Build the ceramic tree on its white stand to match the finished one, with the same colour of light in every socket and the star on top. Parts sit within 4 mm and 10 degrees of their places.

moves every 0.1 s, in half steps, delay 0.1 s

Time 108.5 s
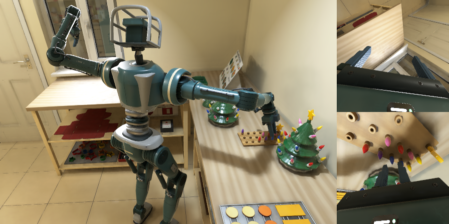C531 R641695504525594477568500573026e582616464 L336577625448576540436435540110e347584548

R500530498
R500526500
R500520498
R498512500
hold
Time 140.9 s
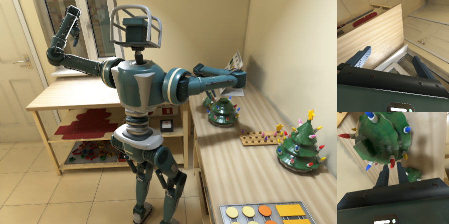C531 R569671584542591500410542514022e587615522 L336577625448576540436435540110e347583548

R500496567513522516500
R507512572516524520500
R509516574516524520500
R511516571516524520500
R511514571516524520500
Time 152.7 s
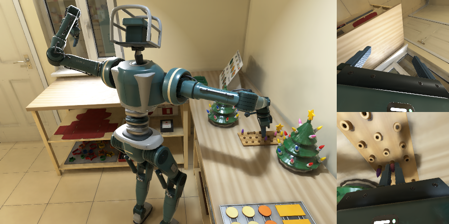C531 R632703514517599498515499599011e581617462 L336577625448576540436435540110e347583548

R498464500502500500500
R493444505504500501500
R484432513509502503500
R462432527519508505500
R440436541528512507500
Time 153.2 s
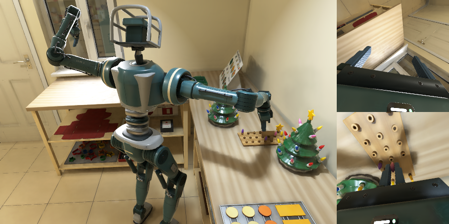C531 R631692515516599502516496599011e578614458 L336577625448576540436435540110e347583548

R428440550532512506500
R426440554534514508500
R428440552534514508500e469490465
R430438551534514508500e470498467
R432438549534512508500
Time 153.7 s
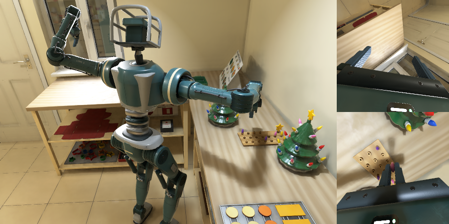C531 R613675528512595528528470591011e571609448 L336577625448576540436435540110e347583548

R434440549534512508500
R434440549534514508500
R434440551534514508500
R437446548532512508500
R447456544528510507500
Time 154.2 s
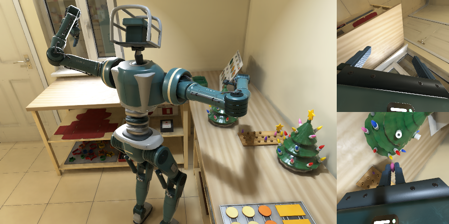C531 R594659541511583554542446573011e563608441 L336577625448576540436435540110e347583548

R466478535517506503500
R484500525508502501500
R494508513
hold
hold
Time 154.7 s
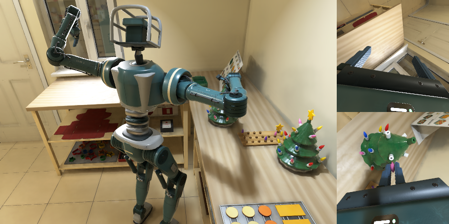C531 R586654549512575565547438563011e563608441 L336577625448576540436435540110e347583548

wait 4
R502500500
hold
hold
hold
R499510508
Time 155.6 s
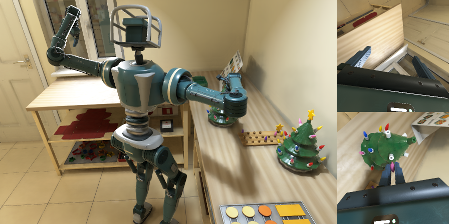C531 R586654549512575565547438563011e563608441 L336577625448576540436435540110e347583548

R499520518
R500522520
R497518517
R498514513
R498512513
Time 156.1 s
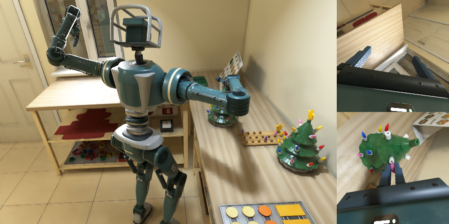C531 R586658553512575565547438563011e566609444 L336577625448576540436435540110e347583548

R500512510
R499510508
R501506504
hold
hold
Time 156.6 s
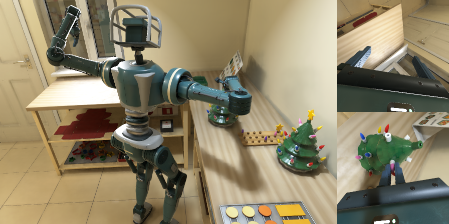C531 R586660555512575565547438563011e568609446 L336577625448576540435435540110e347583548

R500504502500500500511
hold
hold
hold
R500498498
hold
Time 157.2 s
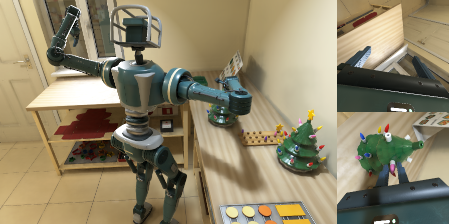C531 R586661555512575565547438563022e569609446 L336577625448576540436435540110e347583548

hold
hold
hold
R502488489
R504476475
R511470459496498499500e468498469
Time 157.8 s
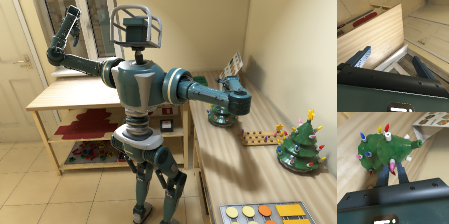C531 R586659554512575565547438563022e568609445 L336577625448576540436435540110e347583548

R526474451491494497504e471502475
R554496452484490493500e488500488
R577524456477486488500e510500508
R588540460473484485500e524506520
R590544459471484485500
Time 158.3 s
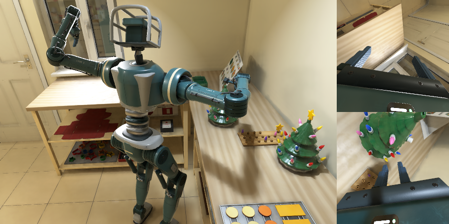C531 R597657542512581558539443572026e563609441 L336577625448576540435435540110e347583548

R588546460471484485500
R586546460473484485500
R587544462473484485500
R589540462472484483500
R589538462472484483500
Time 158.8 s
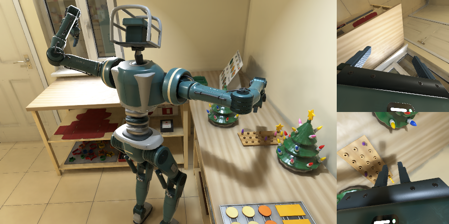C531 R623670531517592535517462591026e571610449 L336577625448576540436435540110e347583548

R586538460471484485500
R587538462471484485500
R589540464472484483500
R589542462472484483500
R585546462475484484500
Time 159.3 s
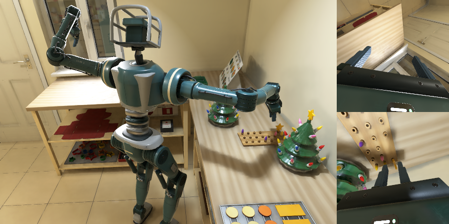C531 R647681520527595515498485599026e579614459 L336577625448576540436435540110e347583548

R566554470479488487500
R543558478486494490500
R520546486
R507530495
R502516498
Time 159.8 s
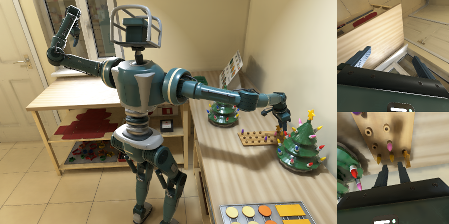C531 R659694514533594504490499600026e584619469 L336577625448576540436435540110e347583548

hold
R500500500
R498498500500498500500
hold
R500500500
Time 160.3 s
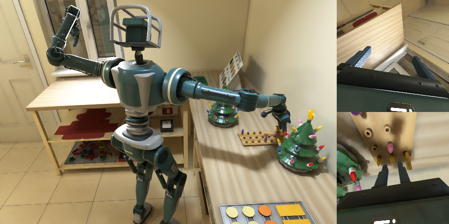C531 R659695514533594505490499599026e584620469 L336577625448576540436435540110e347583548

R500502502
R502514502
R502528502
R500532502
R498528500
R498520498
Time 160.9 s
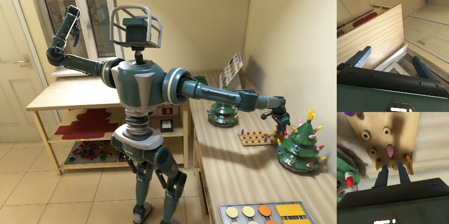C531 R660700514533594505489499599026e584621471 L336577625448576540436435540110e347583548

R500512500
hold
hold
R498500500500500500482
hold
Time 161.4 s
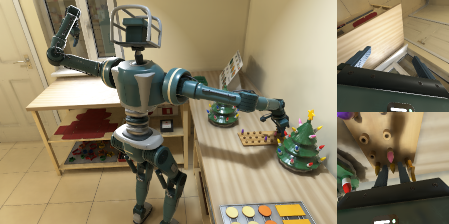C531 R660703514533594505490499599026e585622471 L336577625448576540436435540110e347583548

R500500500
hold
hold
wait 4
R498498500
hold
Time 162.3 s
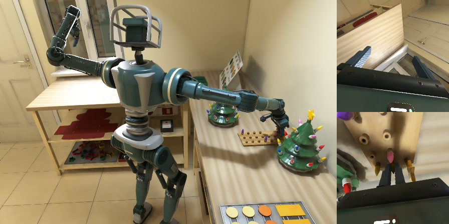C531 R659703514533594505490499599011e585622471 L336577625448576540436435540110e347583548

R500500500
hold
R500498500
R500484500
R500466502
R497446505500500502500
R490430510501496506500
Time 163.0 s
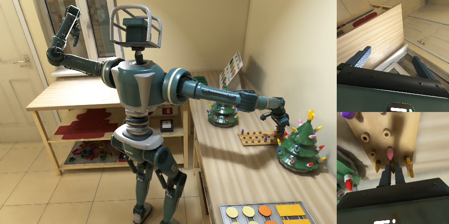C531 R659699514533594505490499599011e584621470 L336577625448576540436435540110e347583548

R475420529503490516500
R458420548505486526500
R439436568505484530500
R427454578505482530500e513494526
R423460583505482530500e516494534
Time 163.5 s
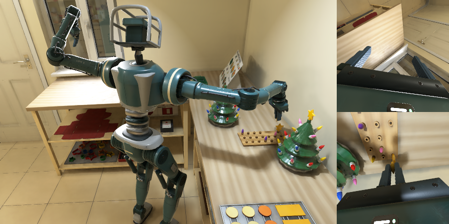C531 R650680524517598510481493598011e584618470 L336577625448576540436435540110e347583548

R424460585506482531500
R425458583506482531500
R427456580506482531500
R428452576506482531500
R428448576505482530500
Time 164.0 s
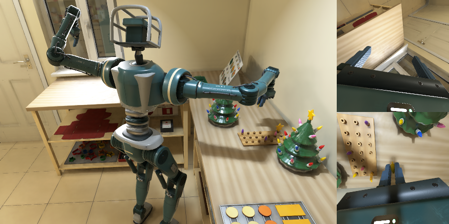C531 R630668546487598515468481593011e588617481 L336577625448576540436435540110e347583548

R428446576505484530500
R428444574505484530500
R434452565505484528500
R442466553504486524500
R459490532502492514500
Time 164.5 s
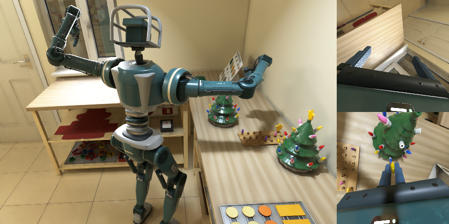C531 R611654565459590515461468586011e590617497 L336577625448576540436435540110e347583548

R474508513501498506500
R486510501
hold
R500500500
hold
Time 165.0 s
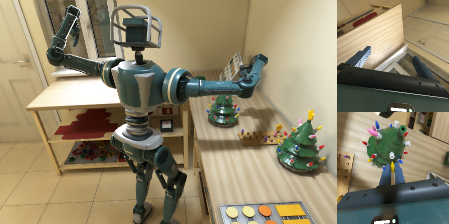C531 R604654569453587515460464584011e590618499 L336577625448576540436435540110e347583548

R500502500
R492508501
R484516501
R482518501
R484516499
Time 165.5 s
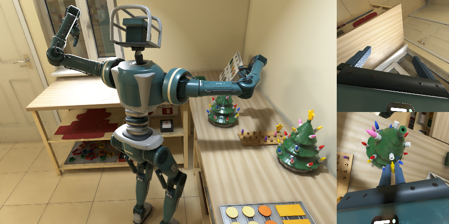C531 R603655570453587515460464584011e590619498 L336577625448576540436435540110e347583548

R487514498
R490512500
R490512500
R492510499
R496506499
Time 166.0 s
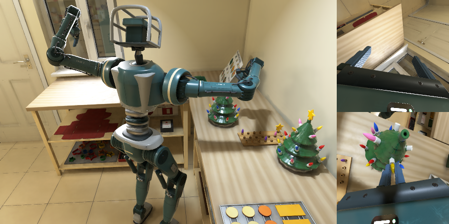C531 R599659570453587515460464584011e590620496 L336577625448576540436435540110e347583548

hold
hold
R500500500500500500511
hold
hold
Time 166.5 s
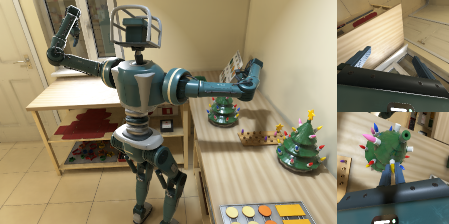C531 R598660570453587515460464584016e590620495 L336577625448576540436435540110e347583548

hold
hold
hold
R513490502
R525478502
R542472496500502498500
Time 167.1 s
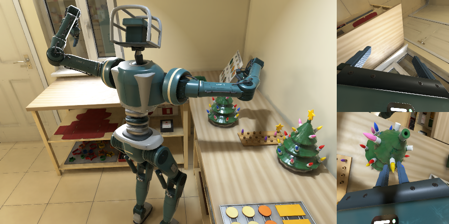C531 R600659570453587515460464584022e590620496 L336577625448576540436435540110e347583548

R554478484497504492504
R560506459496508487500e498486478
R559534434494514481500
R559550422492516477500
R558554425491516475500
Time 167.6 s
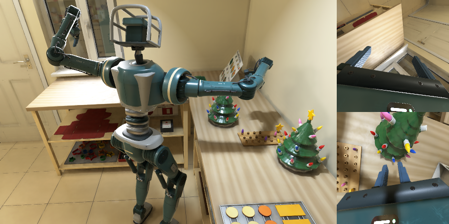C531 R615660559464592515464471589026e590617493 L336577625448576540436435540110e347583548

R558554429491516475500
R560552426491516475500
R560552424492516477500
R559554422494516477500
R558554425493516475500
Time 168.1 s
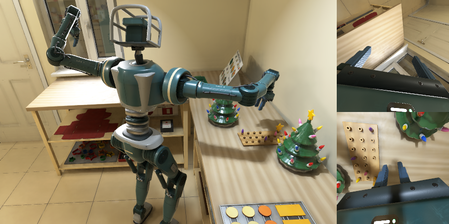C531 R631674539487598511473485595026e587618479 L336577625448576540436435540110e347583548

R558552425491516475500
R558552425492518477500
R556552427494516477500
R548548437494514479500
R538542451495510483500
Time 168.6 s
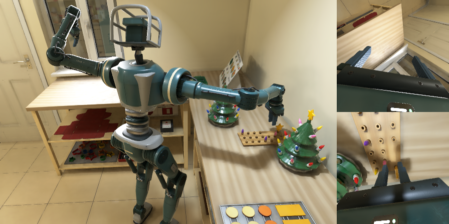C531 R646689519510599505485496599026e584618470 L336577625448576540436435540110e347583548

R523536471496506491500
R510526490
R502514498
R500504500
hold
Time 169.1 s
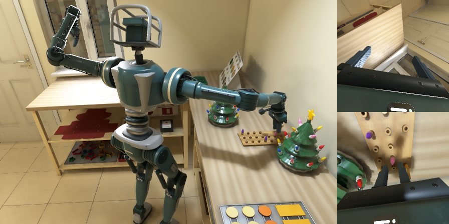C531 R650696514516599503489499599026e584620469 L336577625448576540436435540110e347583548

hold
R498514502
R498528502
R498532502500502500500
R500526500
R500518500
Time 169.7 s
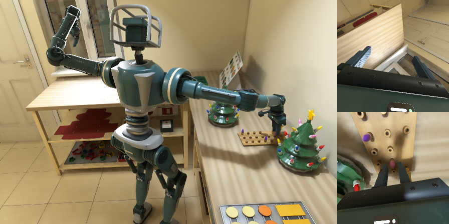C531 R650700514516599502490499599026e585621471 L336577625448576540436435540110e347583548

R500510500
R500504500
hold
R500500500500500500482
hold
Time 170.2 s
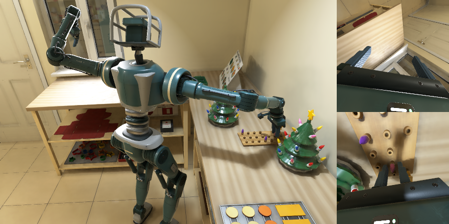C531 R650703514516599502490499599026e585622471 L336577625448576540436435540110e347583548

hold
hold
hold
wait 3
R500484500
R500464502
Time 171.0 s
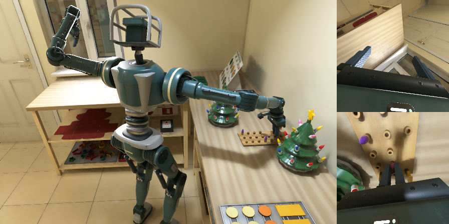C531 R650703514516599502490499599011e585622471 L336577625448576540436435540110e347583548

R496444511498498500500
R490434524494496501500
R477442551488492502500
R463456576482490503500
R457464589480488504500e520502557
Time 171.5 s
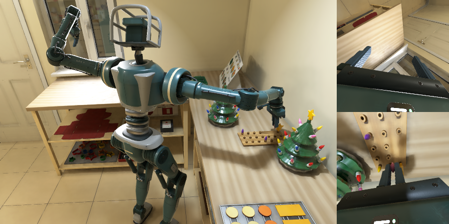C531 R648689520516599499487503599011e585619471 L336577625448576540436435540110e347583548

R457464591480488504500
R457464591478488504500
R455466589478488504500
R455466589480488504500
R455466587480488504500
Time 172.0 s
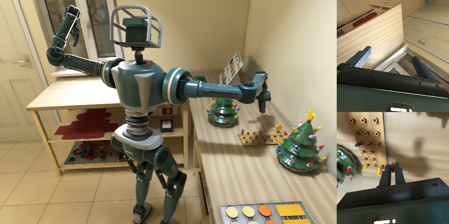C531 R636679544514597482475521594011e590620490 L336577625448576540436435540110e347583548

R453466588478488504500
R450464586478488504500
R444460585480488504500
R439458580480488504500e479470597 Le500500500
R435460577478488504500e471454597 Le500500500
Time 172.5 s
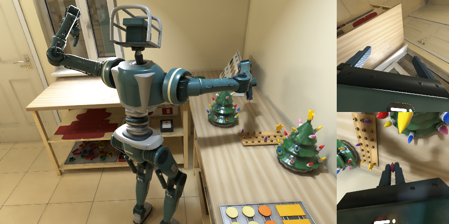C531 R623669567513593465464538585011e589618517 L336577625448576540436435540110e347583548

R430458576478488504500e460450597
R430460574480488504500e451450600
R429462568480488504500e442454594
R419464549478488504500e446462573
R409466527478486504500e456454547
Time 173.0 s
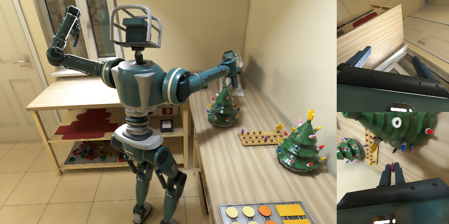C531 R604659587515585449454552572011e577606543 L336577625448576540436435540110e347583548

R413476503482488503500e470452526
R425486489486492502500e482460511
R454502484491496504500e494478499
R483512483
R496512489
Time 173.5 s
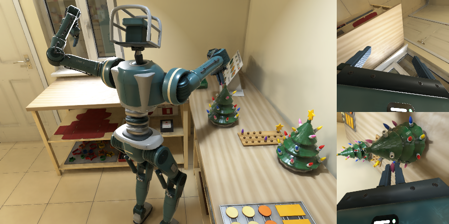C531 R584653589519577439447561559011e569596550 L336577625448576540435435540110e347583548

R499504494500500500500
hold
R500500500
R502502500
R503508493
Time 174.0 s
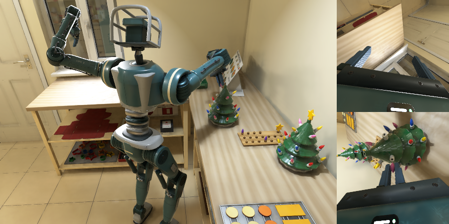C531 R583655587519576438446561558011e571596548 L336577625448576540436435540110e347583548

R502514487500502502500
R501516486
R501514486
R502512487
R500512490
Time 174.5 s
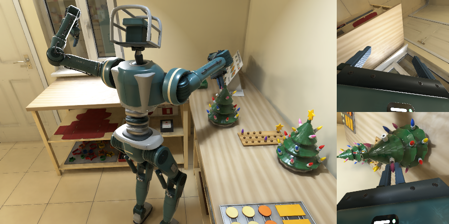C531 R584658584518576438446560559011e573597546 L336577625448576540436435540110e347583548

R500512490
R501510492
R501506496
hold
hold
hold
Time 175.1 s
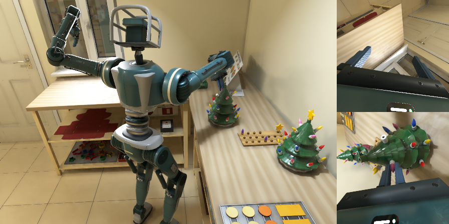C531 R584660582518576438446560559011e574597544 L336577625448576540435435540110e347583548

R500502500502500500511
hold
R500502500500500500500
hold
hold
hold
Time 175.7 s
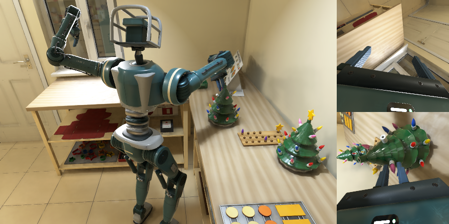C531 R584660582518576438446560559022e574597544 L336577625448576540436435540110e347583548

R500486512
R502474524
R513466528504504497500
R531470523507510493504
R561494499510518490500
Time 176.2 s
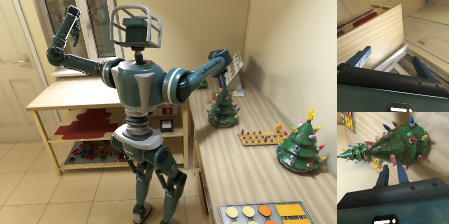C531 R586655586517577439449560561024e572596547 L336577625448576540436435540110e347583548

R584520471514526487500
R593534453516530485500
R590534449517528483500
R586532448517528483500
R583528444515528483500
